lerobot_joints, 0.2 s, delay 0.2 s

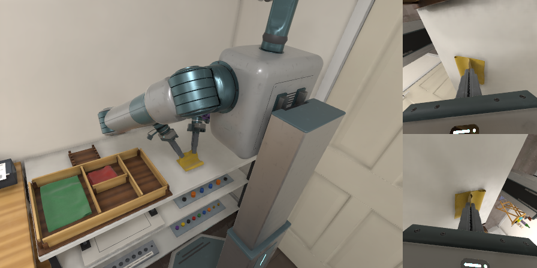R joints 66 29 -114 79 118 -55 -50, 455 -108 41, -47 37 -80, -86 1 51, 2. L joints 55 17 -93 73 100 -66 -38, 458 -23 43, -48 -37 -79, 86 -1 -51, 2. Torso joints 929. Base. Camera -319 550 855, 62 -56 -56, -60 -79 12
{"right_j1.pos": 66.0, "right_j2.pos": 28.7, "right_j3.pos": -114.2, "right_j4.pos": 79.4, "right_j5.pos": 117.7, "right_j6.pos": -55.0, "right_j7.pos": -50.0, "right_grip.pos": 2, "left_j1.pos": 54.8, "left_j2.pos": 17.1, "left_j3.pos": -93.4, "left_j4.pos": 73.1, "left_j5.pos": 100.4, "left_j6.pos": -66.2, "left_j7.pos": -37.8, "left_grip.pos": 2, "t1.pos": 929.0, "forward.pos": 0.0, "left.pos": 0.0, "turn_left.pos": 0.0}

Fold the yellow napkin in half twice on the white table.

{"right_j1.pos": 65.6, "right_j2.pos": 28.2, "right_j3.pos": -113.9, "right_j4.pos": 78.2, "right_j5.pos": 118.3, "right_j6.pos": -55.8, "right_j7.pos": -50.7, "right_grip.pos": 0, "left_j1.pos": 54.7, "left_j2.pos": 16.5, "left_j3.pos": -93.3, "left_j4.pos": 71.5, "left_j5.pos": 100.9, "left_j6.pos": -66.9, "left_j7.pos": -38.4, "left_grip.pos": 0, "t1.pos": 929.0, "forward.pos": 0.0, "left.pos": 0.0, "turn_left.pos": 0.0}
